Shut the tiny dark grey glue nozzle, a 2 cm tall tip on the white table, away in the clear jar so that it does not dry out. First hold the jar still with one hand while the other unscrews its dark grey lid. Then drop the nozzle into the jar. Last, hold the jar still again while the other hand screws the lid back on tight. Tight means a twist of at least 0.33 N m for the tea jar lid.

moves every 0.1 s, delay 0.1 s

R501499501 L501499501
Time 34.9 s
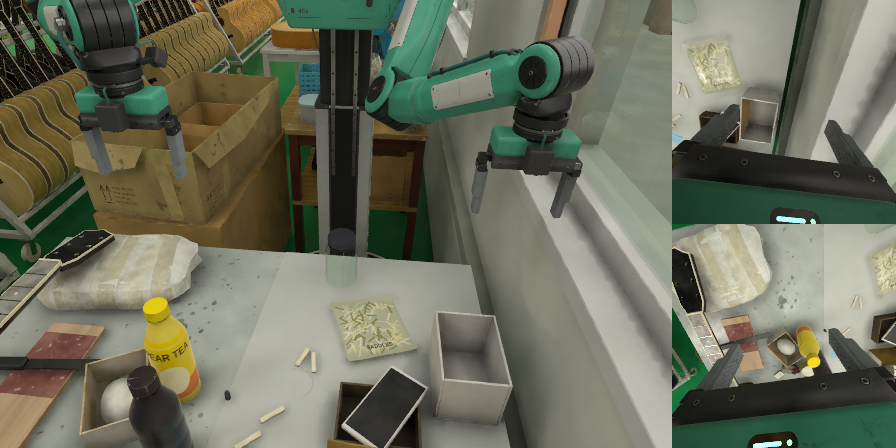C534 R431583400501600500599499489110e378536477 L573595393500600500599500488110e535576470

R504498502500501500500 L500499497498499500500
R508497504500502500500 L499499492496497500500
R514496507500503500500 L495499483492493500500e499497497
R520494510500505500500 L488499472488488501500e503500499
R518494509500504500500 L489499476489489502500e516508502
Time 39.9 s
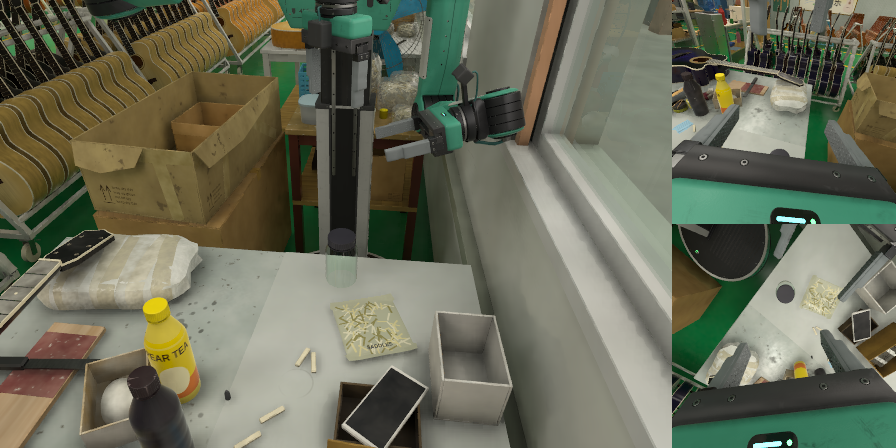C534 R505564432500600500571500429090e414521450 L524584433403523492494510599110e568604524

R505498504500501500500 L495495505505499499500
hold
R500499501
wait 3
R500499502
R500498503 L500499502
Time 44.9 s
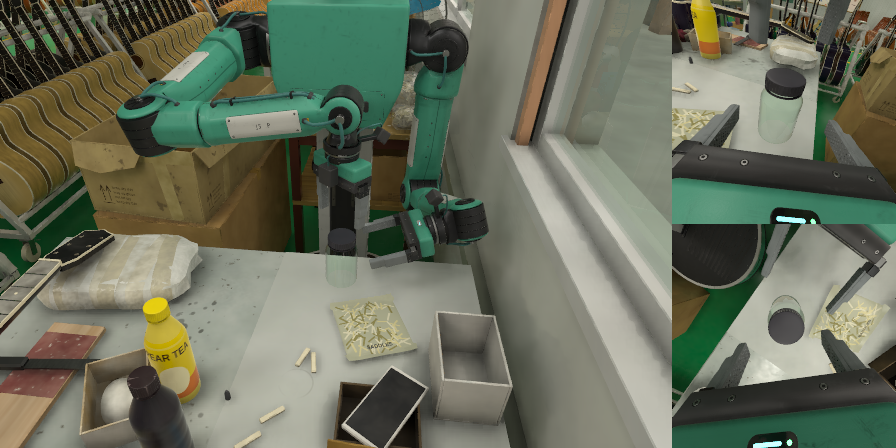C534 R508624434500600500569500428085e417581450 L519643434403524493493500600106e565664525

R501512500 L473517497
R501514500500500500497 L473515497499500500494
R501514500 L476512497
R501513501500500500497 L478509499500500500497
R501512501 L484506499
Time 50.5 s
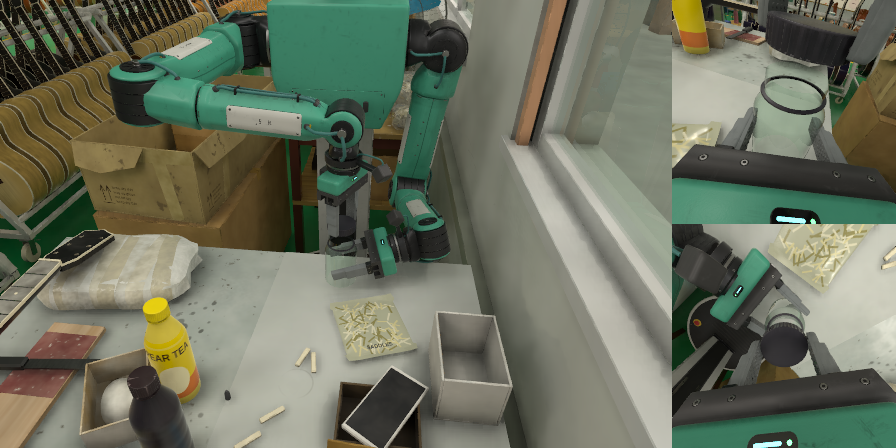C534 R508628433500600500446500416057e417565448 L501652432403524493493500600066e556663526

R500492501
hold
hold
R500499501
R499499501 L500500501500500500529
R495497501
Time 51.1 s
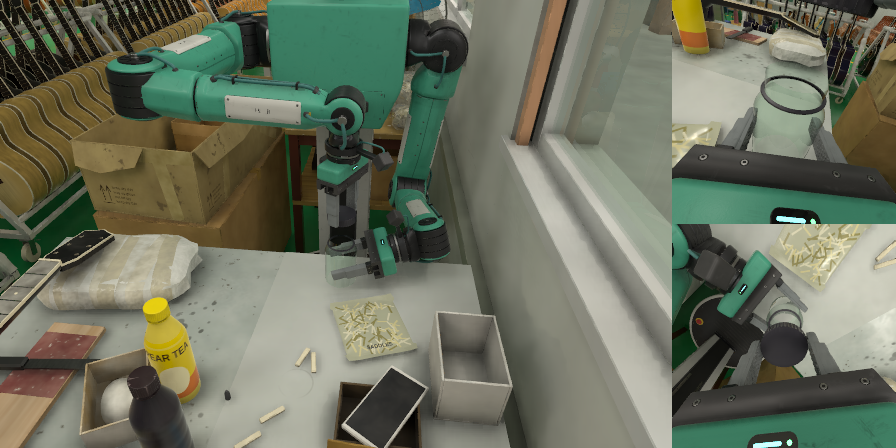C534 R508624433500600500446500416057e417563448 L501652432403524493493500600066e556663526

R489494500e490495503
R479489500e480492507 Le495499500
R470486500e473490510 L500498501
R465484499 L502493501
R464482498 L507486501
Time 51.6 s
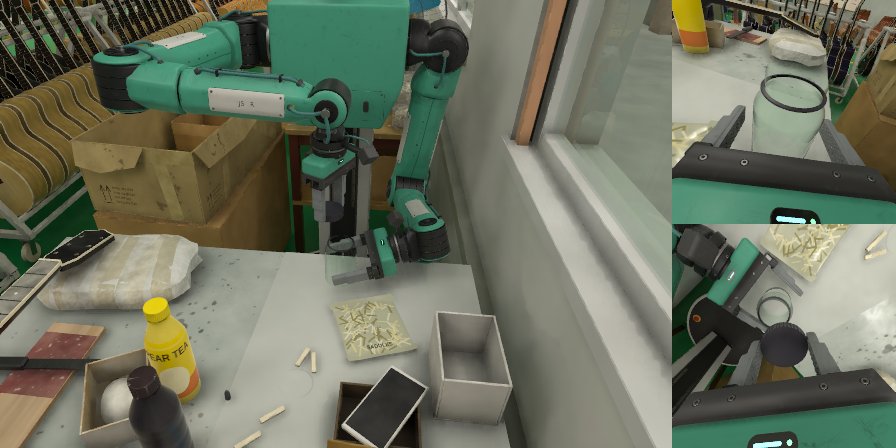C534 R500620433500600500446500416057e409560451 L501653432403524493493500600095e555663527

R465483499 L514476502
R467485500500500500500 L519466501500500500503
R476488500 L522455498500499499500
R485492500 L521449492500498497488
R494496500 L506456476500497492500
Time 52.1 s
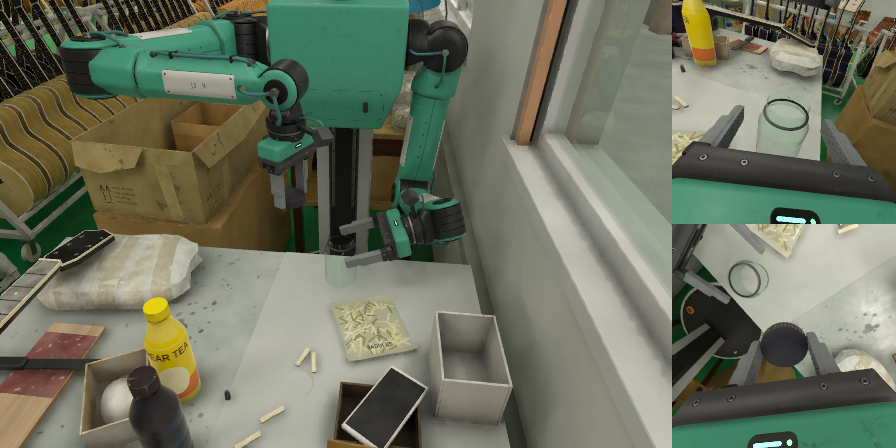C534 R483612432501600500446500416057e393557459 L509638432403525492492500600098e559663521

L487469461501496487490
L473485452501494485500e491482442
R500500501 L466496450501494484491e486480448
L462501451501494484500
L462502451501494483490
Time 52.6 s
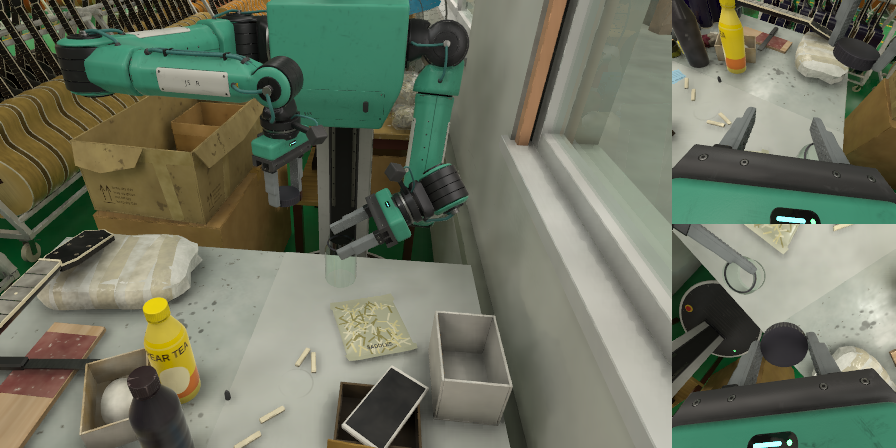C534 R481611432500600500446500416057e392556460 L501625412413546486484501599069e558656493

L463503450501493483500
R500499501 L463503450501493484490
L463503450501494484500
L464504451501494483489
L464507452501494483500
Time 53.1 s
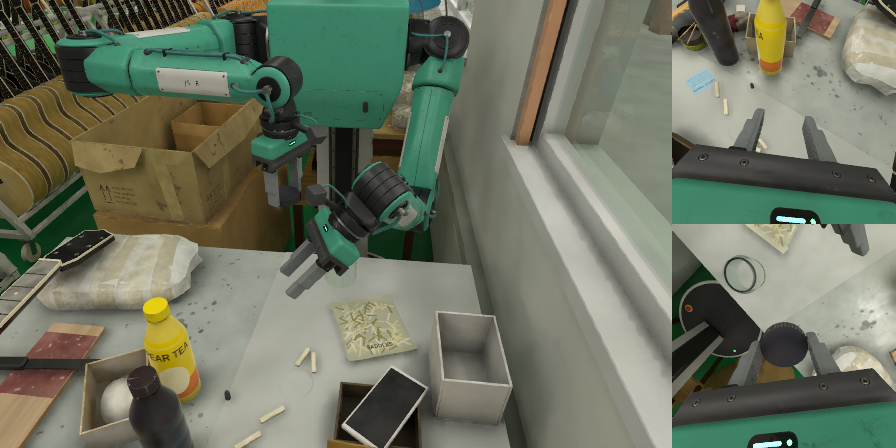C534 R481612432500600500446500416057e392556460 L481626384432571479475504597050e548640468

L467512456501495485496
L474524466501496488500
L483537477501497492500
L492542489500498496500
L497540497e500503502
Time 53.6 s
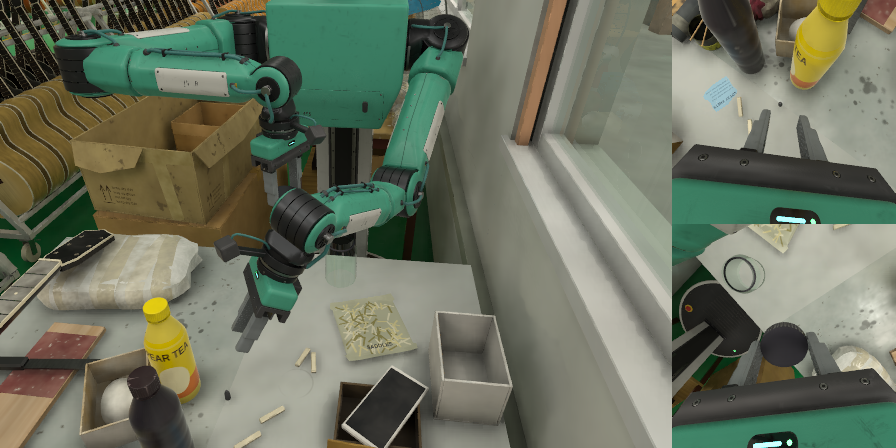C534 R480612432500600500446500416057e392556460 L466636363454585477468508594035e536619453

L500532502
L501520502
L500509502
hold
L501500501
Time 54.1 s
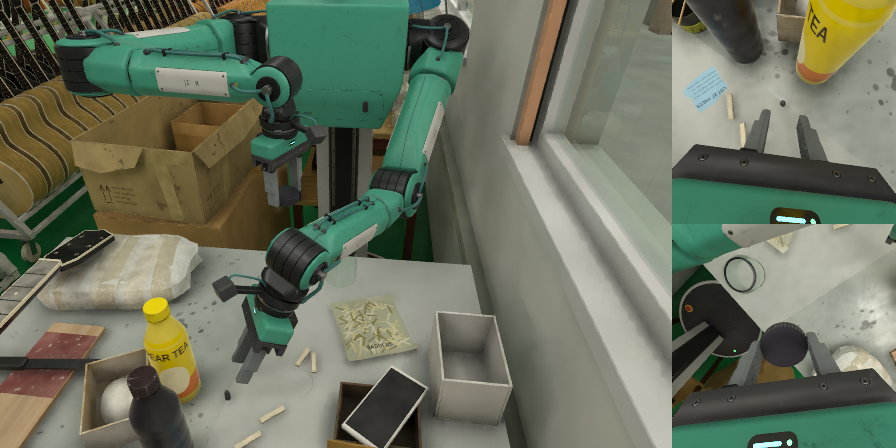C534 R481611432500600500446500416057e392556460 L464650362455586476468509594035e536621455

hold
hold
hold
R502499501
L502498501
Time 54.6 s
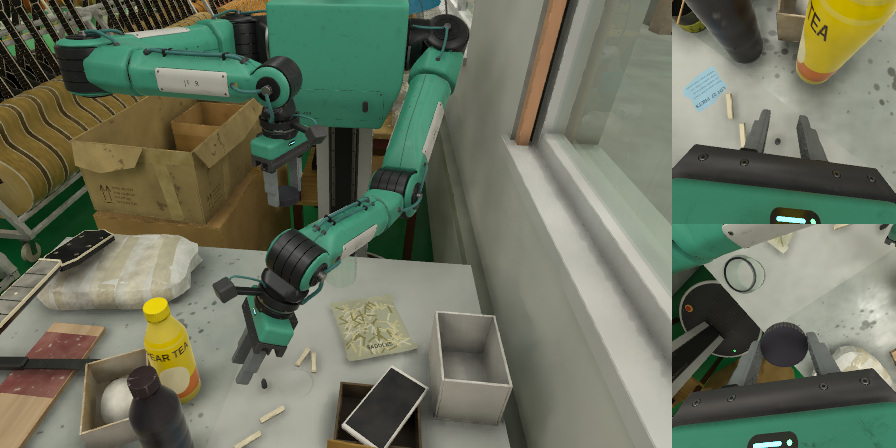C534 R481612432500600500446500416057e392556460 L464651362455586476468509594035e536622455

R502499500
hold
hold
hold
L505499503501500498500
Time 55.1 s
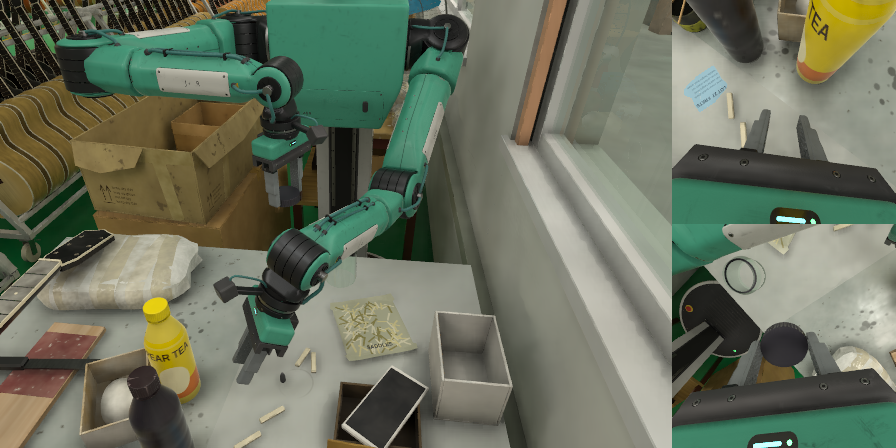C534 R481611432500600500446500416057e392556460 L465650362455586476468509594035e536622455

L512499505503500496500
L522498508505499493500
L530498511508498490500
L534498513509497488500
L534498512509497489500
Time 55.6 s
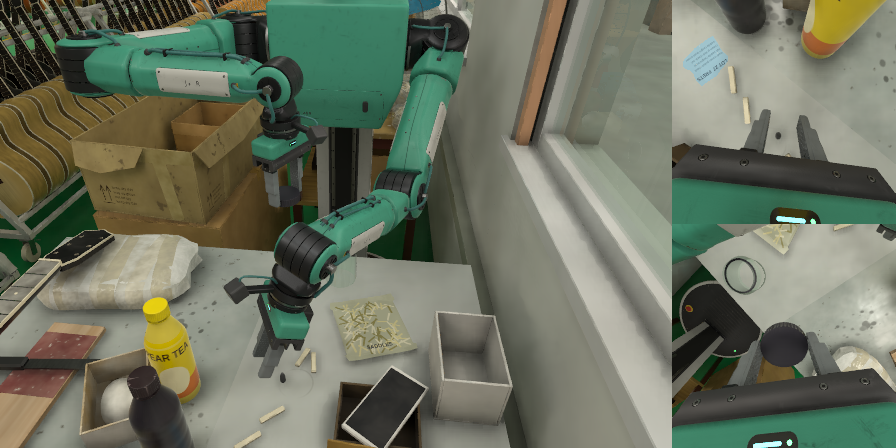C534 R481611432500600500446500416057e392556460 L475650366466592483467505594035e539622454

L526499510507498492500
L516499506505498494500
L508499504
hold
hold
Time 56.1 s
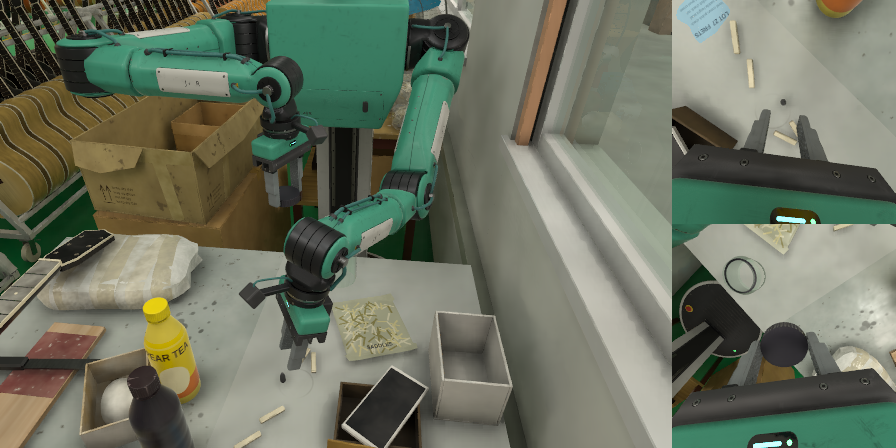C534 R481612432500600500446500416057e392556460 L484650369477597491464500593035e542621452

hold
L499502500
L497506499500500500503
L495513497
L494517496500500500494
L494517498
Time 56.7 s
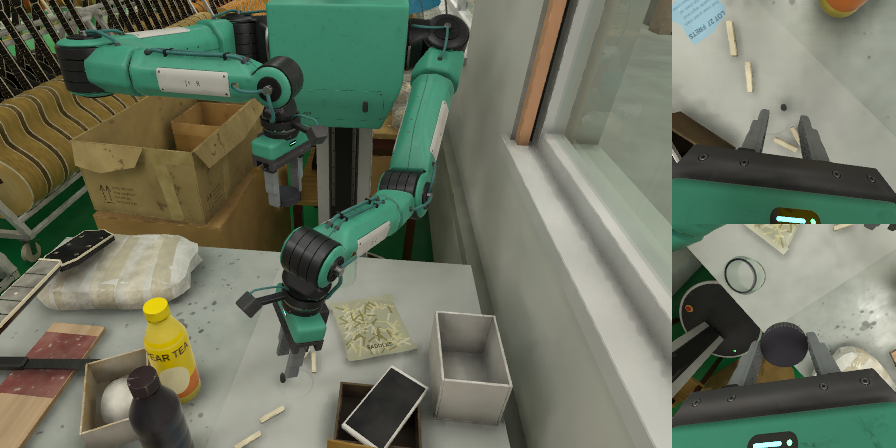C534 R481611432500600500446500416057e392556460 L482655368477597491464500593038e541621452

L495513499500500500493
L497510500
L499507500499500501470
L500504501
L501501501500500500500
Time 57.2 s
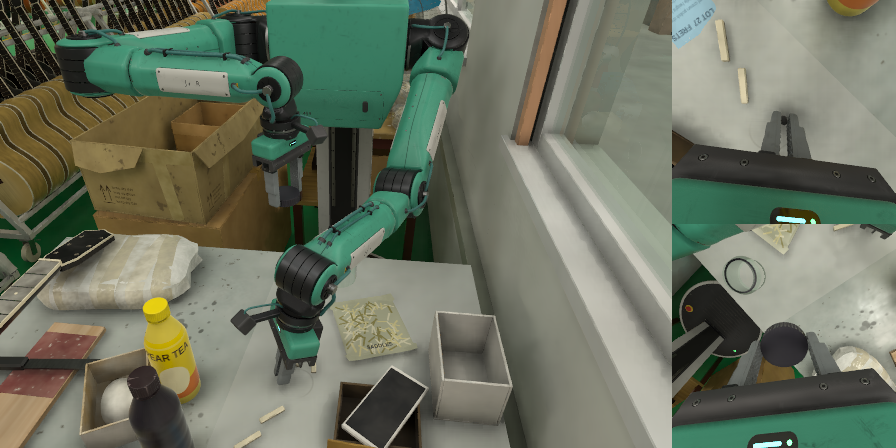C534 R481611432500600500446500416057e392556460 L480661367477597491464500593008e539620453

hold
L501500501
L502496502
L504490502
L506479503e506497495
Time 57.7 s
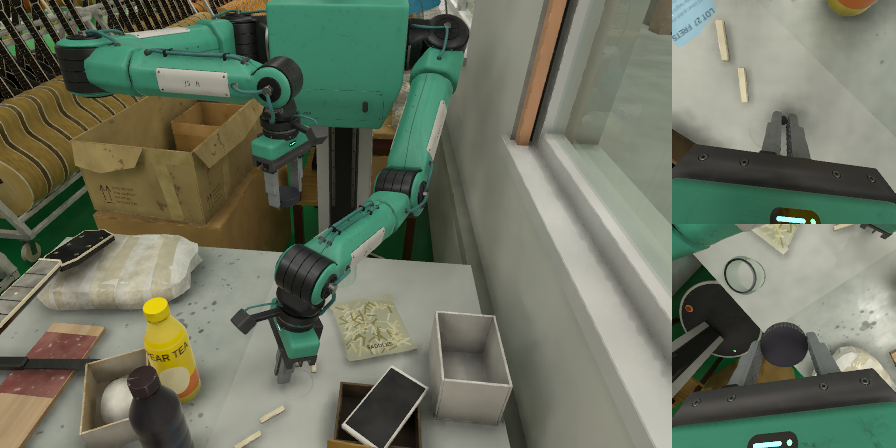C534 R481612431500600500446500416057e392556460 L480660367477597491464500593008e539620453

L507472503
L506476503
L504484503
L502492502
hold
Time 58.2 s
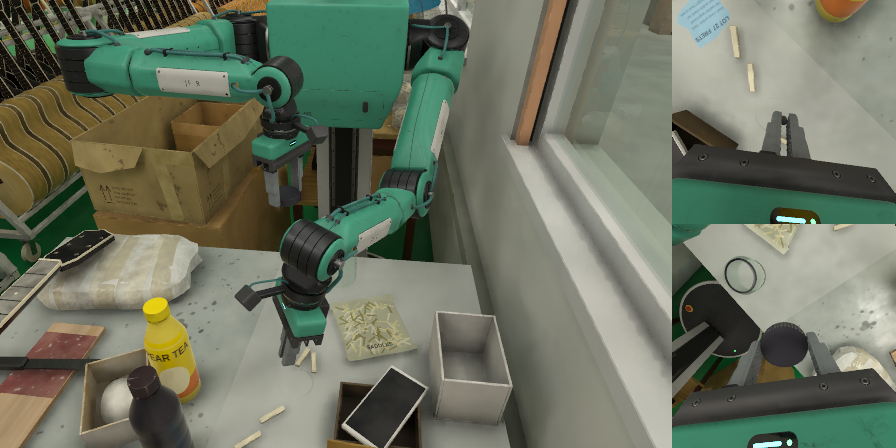C534 R481611432500600500446500416057e392556460 L483650368477597491464500593008e541620451

hold
L503496504499501502500
L505491509498502505500
L508484517497502509500
L510478525495503514500
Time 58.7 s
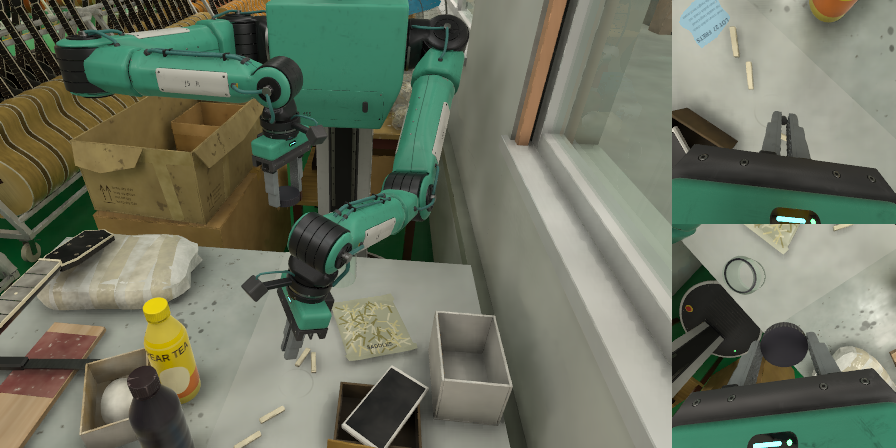C534 R481612432500600500446500416057e392556460 L484647370472596490465500594008e543622453

L515473534494505519500
L519470542493506522500
L521470546493507523500e519537538
L522473549494507524500e517534541
L522477551495508525500
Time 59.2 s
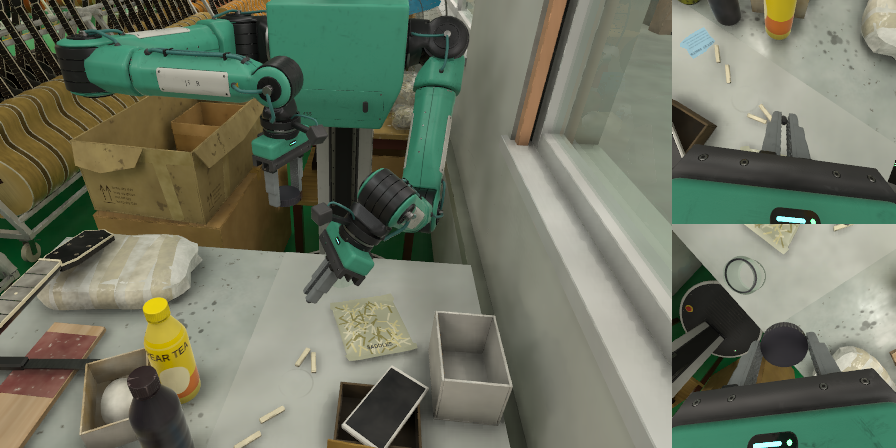C534 R481611432500600500446500416057e392556460 L493633390439577483474501597008e553642470

L523480552495508525500
L524483553496507525500e512526548
L524486554497507524500e521524549
L522492553497507523500e516520551
L518498549497507521500e504515552
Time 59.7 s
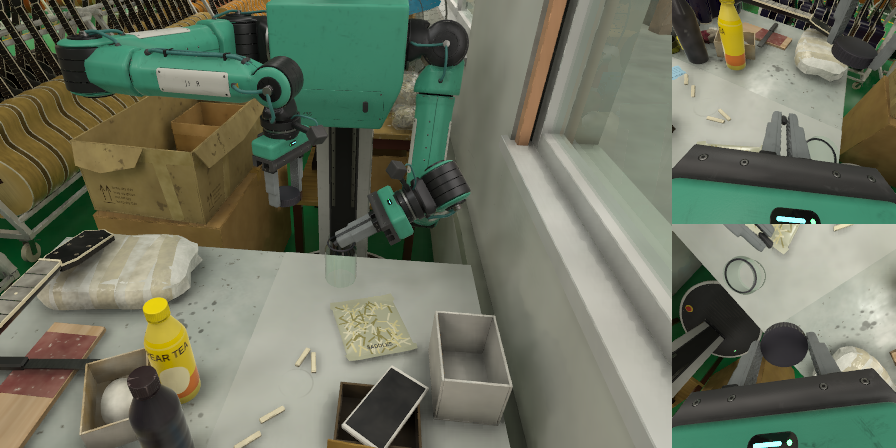C534 R481611432500600500446500416057e392556460 L506624418410542488486500599008e560657495

L506508537499505515500
L495516523500503508500
L491517512
L493513506500501501500
L496506503
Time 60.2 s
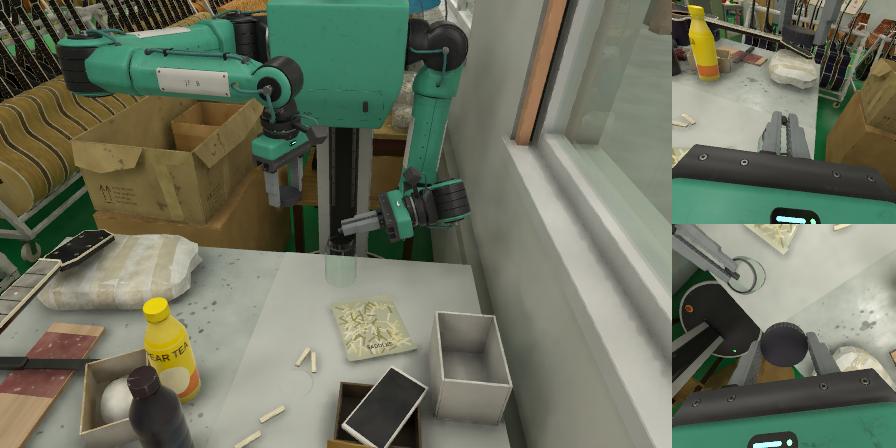C534 R481611432500600500446500416057e392556460 L507630432403524493493500600008e560663517

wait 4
L500500501
hold
hold
hold
L500499501500500500540
L500499501500500500540
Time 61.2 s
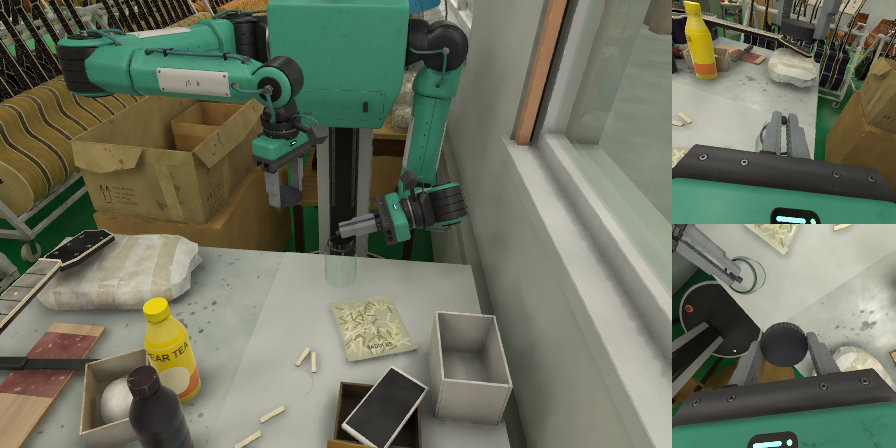C534 R481611432500600500446500416057e392556460 L506631432403524493493500600008e560663518

L500499501500500500540
L500500500500500500540
L500500500499500500540
L501499501
hold
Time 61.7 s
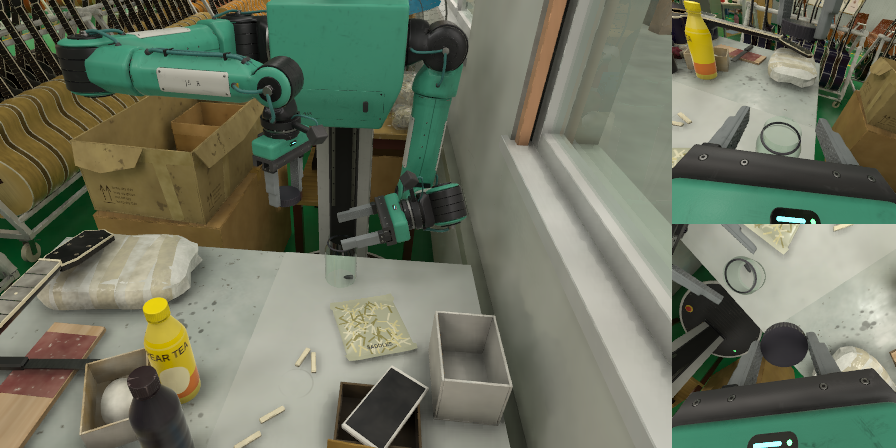C534 R481611432500600500446500416057e392556460 L506631432403524493493500600094e560663518

hold
L499503501
L498509501
L496517501500500500503
L494527501
